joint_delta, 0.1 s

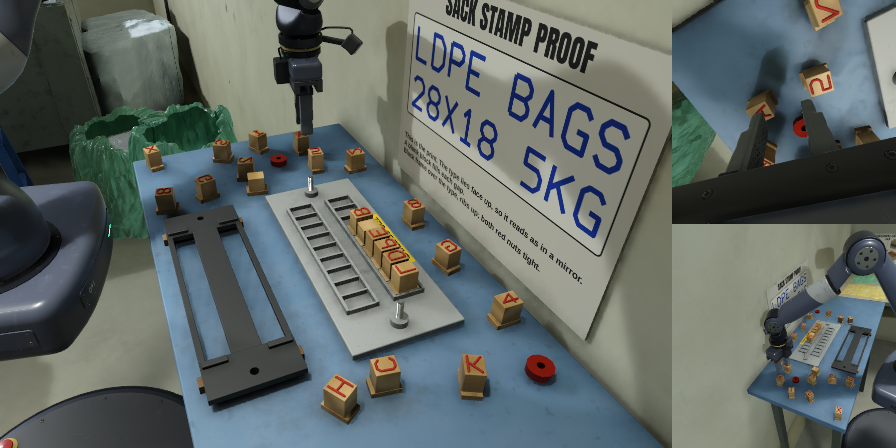R joints -34 47 76 0 57 31, 485 285 73, 0 -1 -100, 5 -100 1, 36. Torso joints 480. Camera 387 -552 460, 15 80 -59, 98 -18 -1

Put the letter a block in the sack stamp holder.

R478517478505505440500
